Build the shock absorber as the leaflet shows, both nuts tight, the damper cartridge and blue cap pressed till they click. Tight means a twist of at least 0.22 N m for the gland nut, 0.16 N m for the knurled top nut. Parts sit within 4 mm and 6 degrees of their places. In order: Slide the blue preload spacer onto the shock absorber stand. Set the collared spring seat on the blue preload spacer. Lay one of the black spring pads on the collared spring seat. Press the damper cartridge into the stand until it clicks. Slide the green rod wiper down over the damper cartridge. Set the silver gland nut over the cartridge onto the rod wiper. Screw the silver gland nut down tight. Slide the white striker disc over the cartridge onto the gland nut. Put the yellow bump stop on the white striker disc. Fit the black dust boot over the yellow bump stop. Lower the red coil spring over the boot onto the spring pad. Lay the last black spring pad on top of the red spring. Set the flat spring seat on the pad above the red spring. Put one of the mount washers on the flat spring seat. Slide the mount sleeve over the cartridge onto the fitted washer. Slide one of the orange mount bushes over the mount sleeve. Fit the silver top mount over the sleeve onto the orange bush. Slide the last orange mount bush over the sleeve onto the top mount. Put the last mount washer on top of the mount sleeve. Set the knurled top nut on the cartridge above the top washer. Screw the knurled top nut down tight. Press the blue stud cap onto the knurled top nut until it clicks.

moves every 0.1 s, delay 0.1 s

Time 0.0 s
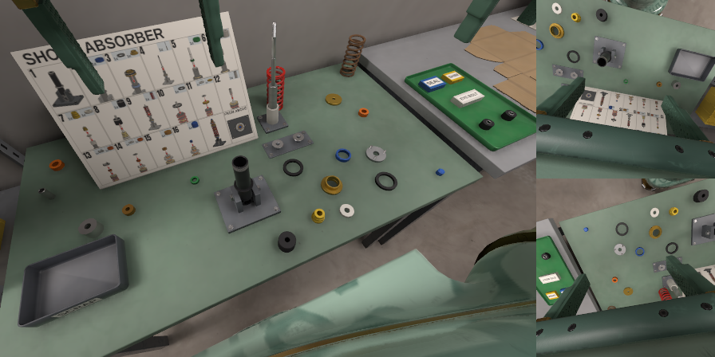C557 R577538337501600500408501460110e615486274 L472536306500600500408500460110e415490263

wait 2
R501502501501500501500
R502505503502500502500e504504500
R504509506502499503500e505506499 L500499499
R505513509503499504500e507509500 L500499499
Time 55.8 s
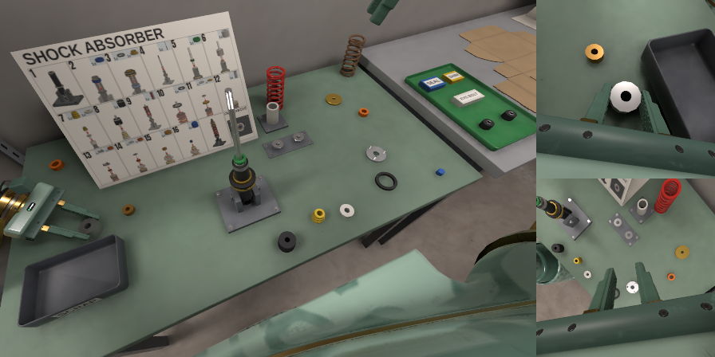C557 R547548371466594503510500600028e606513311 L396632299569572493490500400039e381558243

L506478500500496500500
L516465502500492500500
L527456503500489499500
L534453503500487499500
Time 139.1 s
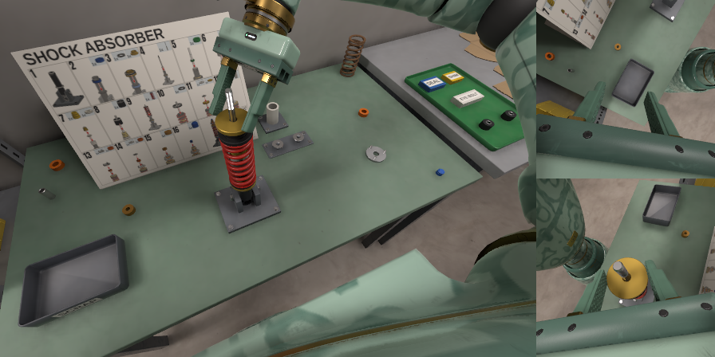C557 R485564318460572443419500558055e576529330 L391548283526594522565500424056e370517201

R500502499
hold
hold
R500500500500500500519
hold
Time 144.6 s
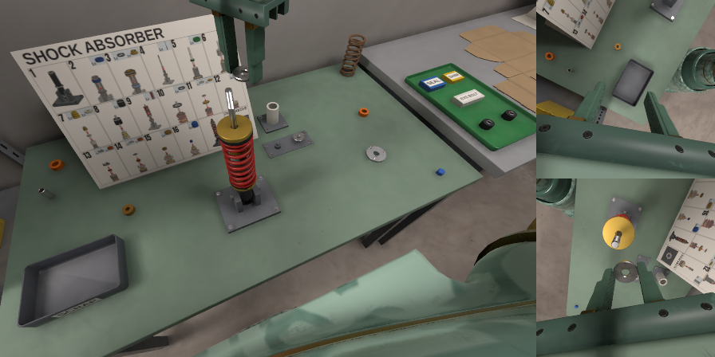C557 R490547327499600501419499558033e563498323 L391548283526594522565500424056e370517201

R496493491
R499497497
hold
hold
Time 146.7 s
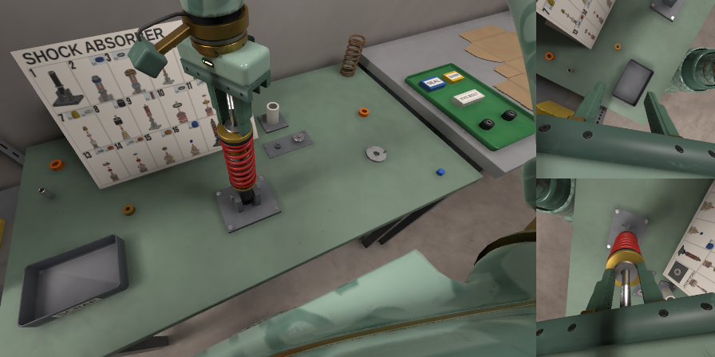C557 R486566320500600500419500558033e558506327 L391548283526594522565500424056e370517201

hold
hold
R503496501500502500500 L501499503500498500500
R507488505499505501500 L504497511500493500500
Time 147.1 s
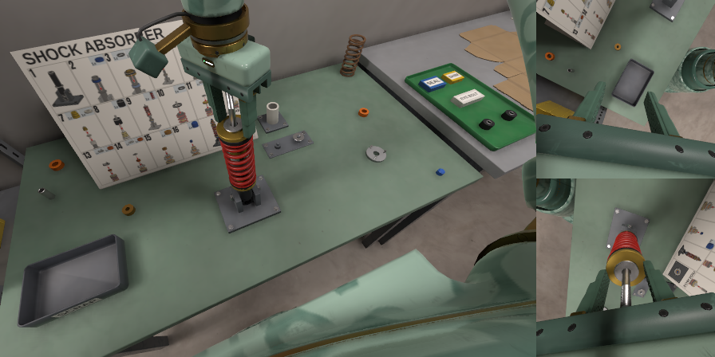C557 R486566320500600500419500558050e558506327 L391548283526594522565500424056e370517201

R517483513497510502500 L505503521500486500500
R530484522496515503500 L506516532500480500500
R538487529496518504500 L504528538500476500500
R543489533496520505500 L500535539500473500500
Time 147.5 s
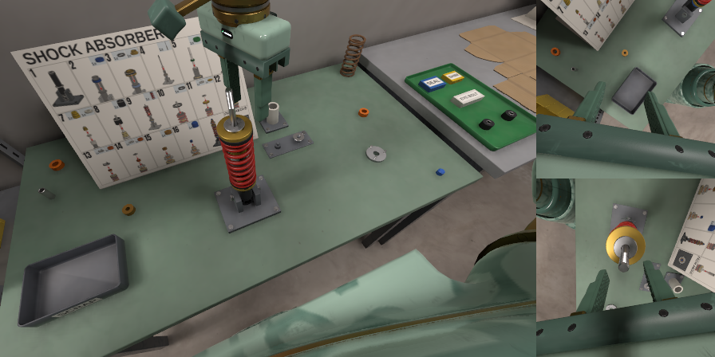C557 R493560326497600496428500569050e568506326 L392551292521594527578500438056e370516208

R544492534496520505500 L495538536501472500500
R544494534496520506500e542509487 L490541533501472500500e503507522
R543494535497521506500 L486542529501472500484
R544494536498521506500 L483544527501472500500
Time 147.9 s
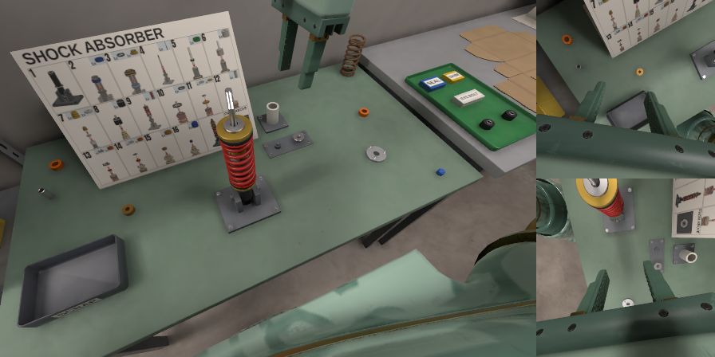C557 R512557341486599492452500588050e588510322 L390567308509594533597500474056e371518219

R544494536498520506500 L479544524501472500500
R544494536499520506500 L475545520500472500500
R542493535499520505500 L473543516500472501500
R541490535500520505500 L470544513501472501500
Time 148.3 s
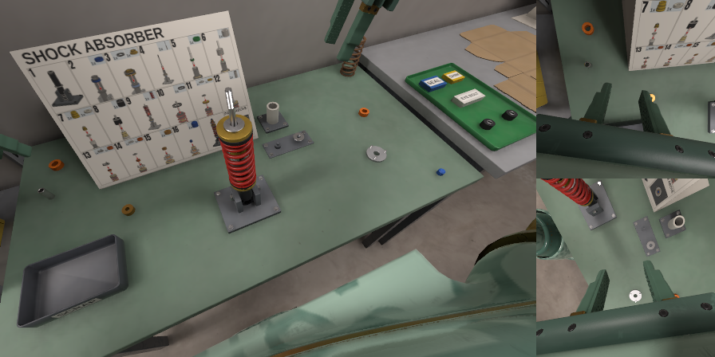C557 R532554357474596495482500598050e602515315 L381586318495594533599499516040e372524229

R534487529500517505500 L468544510501472500500
R523486519501512504500 L466543507501472500500
R512488510501507502500 L465541504500473501500
R504494504 L466539501500474501500
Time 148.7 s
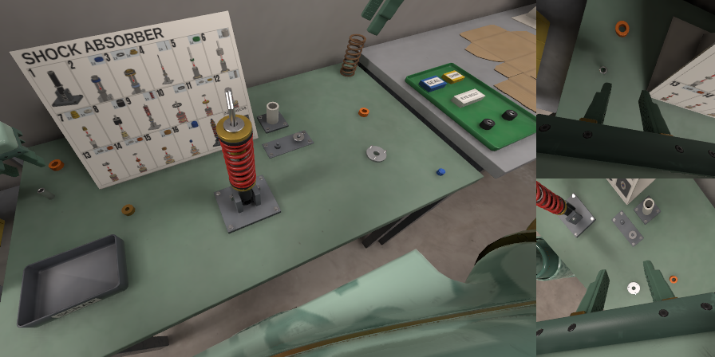C557 R547549369466594502507501600050e607517312 L368605323482594528584499555040e374533238

R500498501 L471535499500477501500
L481526497500483501500
L489516497501490501500
L495507498501496501500
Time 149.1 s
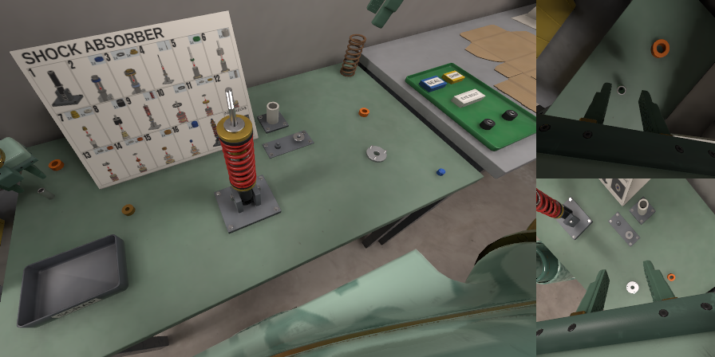C557 R548548370466594503509500600050e607516312 L357620323473594520561500579040e378542244

hold
hold
hold
L501505500
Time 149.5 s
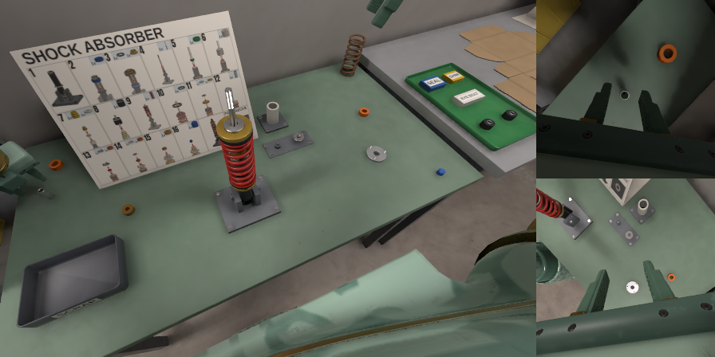C557 R548548370466594503509500600050e607516312 L355622323472594520558500581040e378543245

L501511501
L501515501
L501514501
L501513500
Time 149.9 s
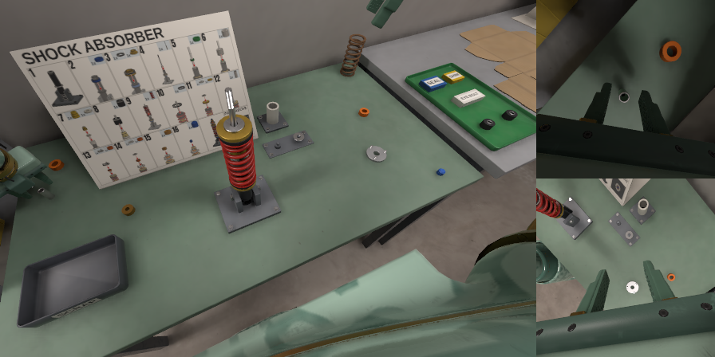C557 R548548370466594503509500600050e607516312 L356628323472594520558500581040e380546246

L500511500500499500460
L500507499
L500502499500500500500
L500500499
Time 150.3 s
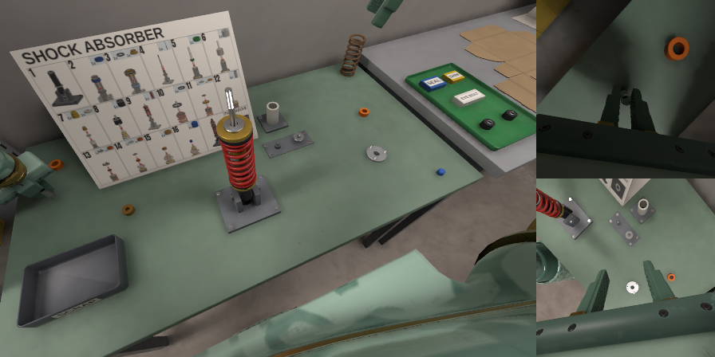C557 R548548370466594503509500600050e606516312 L356631323472594520558500581015e381548247

hold
hold
L503489499500502500500
L508477499500505500500e494482494
L522466499500509500500
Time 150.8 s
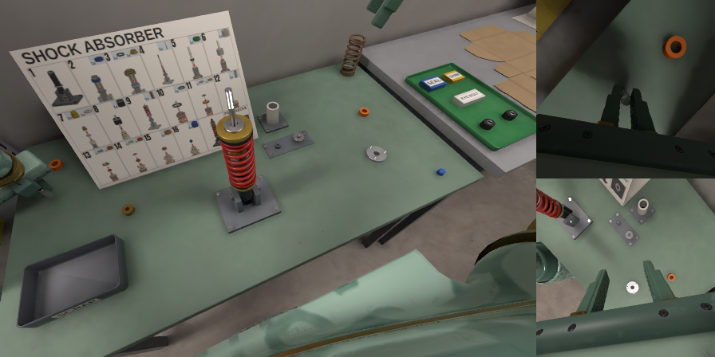C557 R548548370466594503509500600050e607516312 L357627323473594521561500579015e379545246

L536461498500513500500
L544461498500515500500
L548461498499515499500
L549462497499515499500
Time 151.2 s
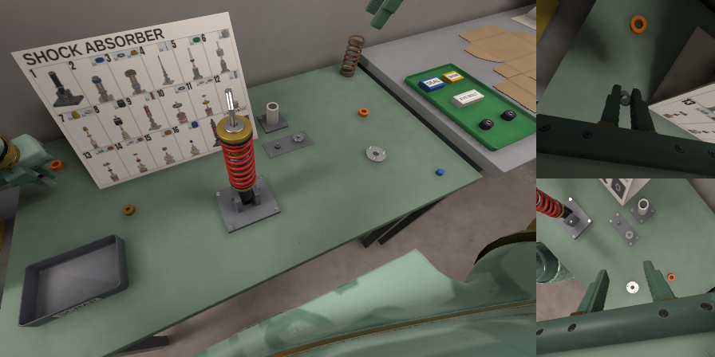C557 R547548371466594503509500600050e606517312 L372612323476594526574500567015e376537242

L550462497499516500500
L552462497499516500500
L553463497500516499500
L552464497500516499500e506477505
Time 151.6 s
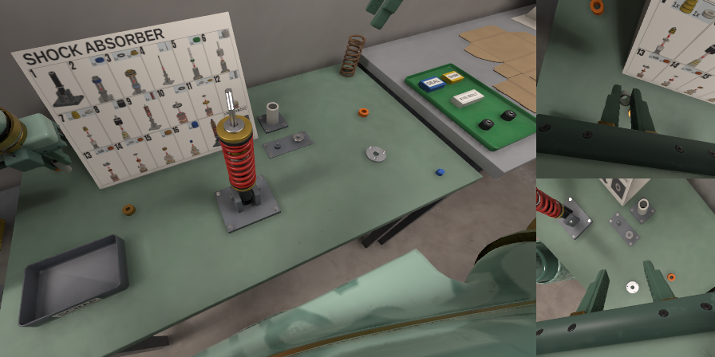C557 R547548371466594503509500600050e606517312 L394596322483594530588500548015e376527241

L552464497499517500500
L553464497499516500500
L554464497500516500500
L553465497500516500500
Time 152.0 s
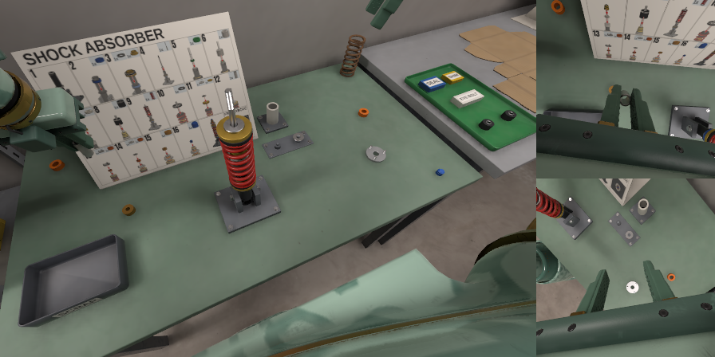C557 R547548371466594503509500600050e606517312 L420578321492594534597501522015e381516245

L553465496499516499500
L553466496499516499500
L554465497500516500500
L554466497500516500500
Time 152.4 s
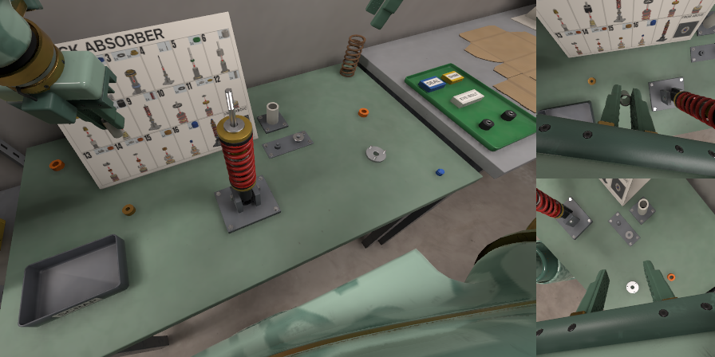C557 R547548371466594503509500600050e606517312 L443563320500594534600501498015e389507252

L554467496500516499500
L555467496500516499500
L554468496500516500500
L553471496500516500500
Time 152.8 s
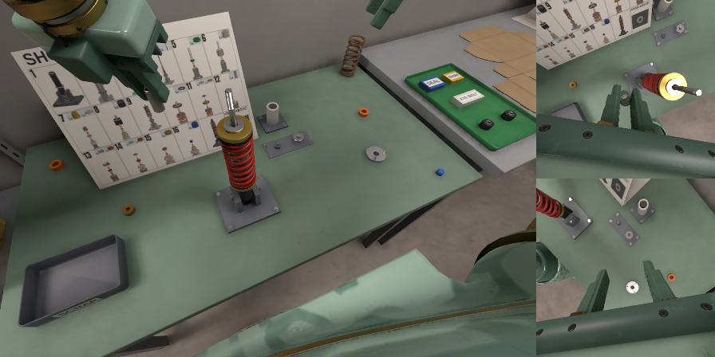C557 R547548371466594503509500600050e606517312 L464551319507594533597500478015e398501258

L551474496500514499500
L540484497500511499500
L527493498501508499500
L513498499501504499500
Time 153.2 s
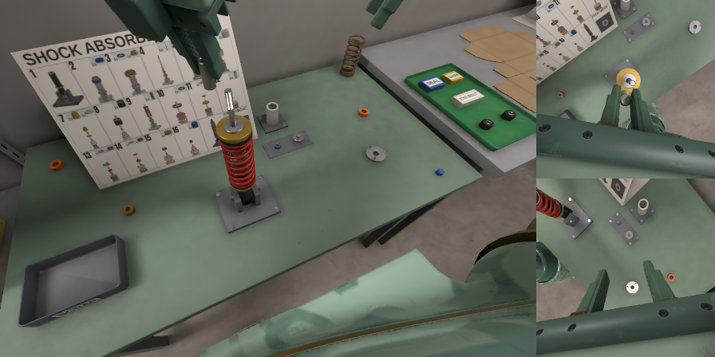C557 R547548371466594503509500600050e606517312 L483542318513594531591500459015e412495265

L504499499
L500499499500500500500
hold
L500500501
L502502506
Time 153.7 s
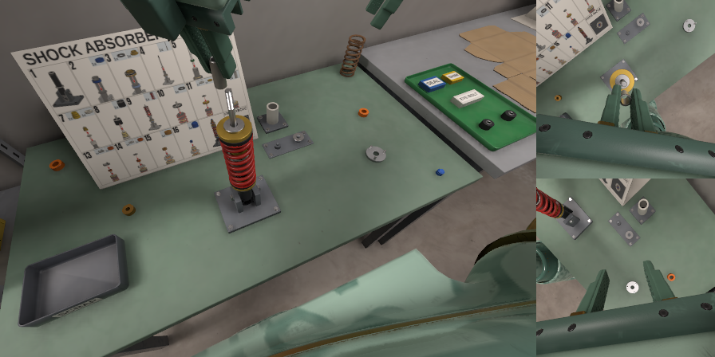C557 R547548371466594503509500600050e606517312 L485542318515594531590500457015e414495266

L504505511
L504507508
L502508503
L500509499
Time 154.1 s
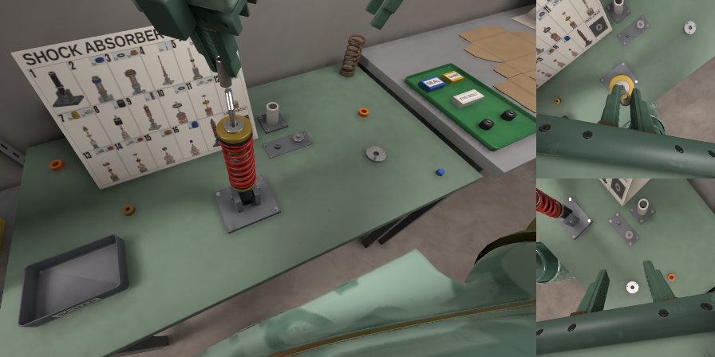C557 R547548371466594503509500600050e606517312 L487544321515594531590500457015e416496267

L500510499
L500514500
L500519500
L500525499
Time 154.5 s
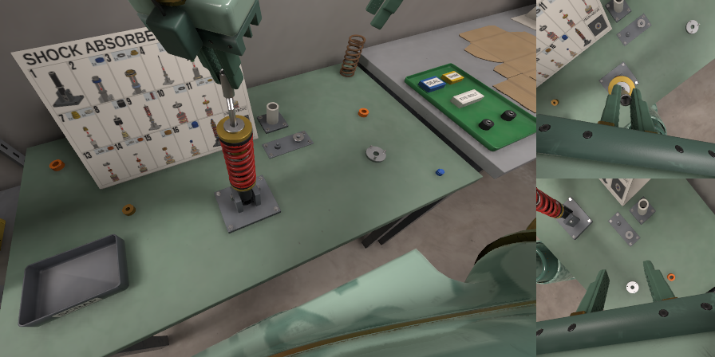C557 R547548371466594503509500600050e606517312 L487549321515594531590500457015e415499269

L500528499
L500524499
L500515500
L500507499
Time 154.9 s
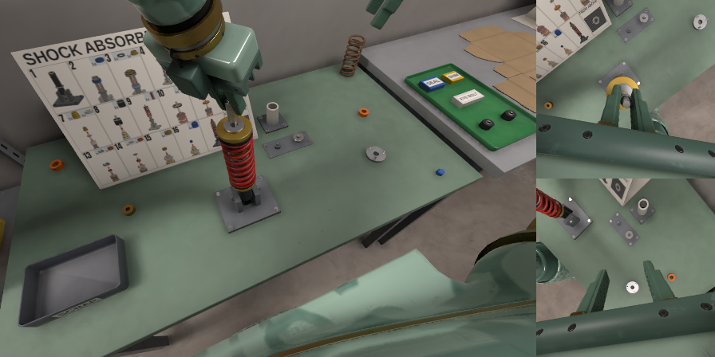C557 R547548371466594503509500600050e606517312 L487560321515594531590500457015e414504271

hold
hold
L500500499500500500517
hold
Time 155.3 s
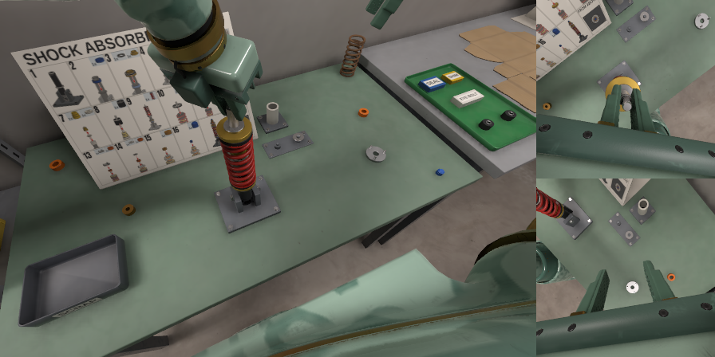C557 R547548371466594503509500600050e606517312 L487562321515594531590500457015e414505272

hold
hold
R501500500500501500500 L499498499
R505502505500504501500 L494494492
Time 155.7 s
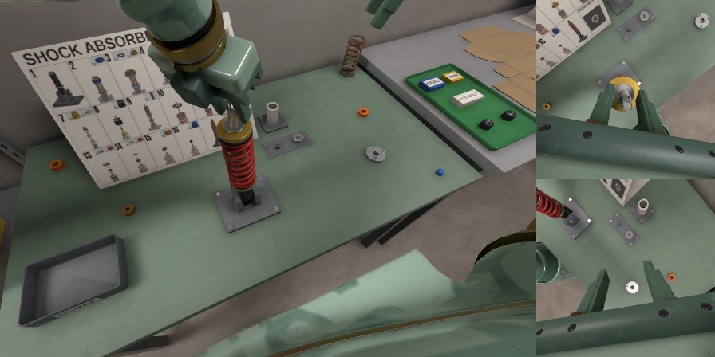C557 R547548371466594503509500600050e606517312 L487562321515594531590500457032e414505271

R510508512500508502500 L488489483
R516524518501513503500 L477487472e475488479
R521541523502517504500 L466488462
R523549525502520504500 L459491459
